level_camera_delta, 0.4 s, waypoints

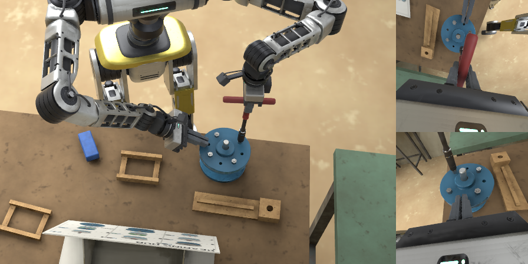R 104 1571 960, 84 55 -1, -1 0 -100, 3. L 214 1390 969, -1 100 1, 2 0 100, 17. Base. Camera 2466, 5 84 53, 100 -6 0

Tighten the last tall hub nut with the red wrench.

R499506500500500502503 L494494482500498500483 B500500500
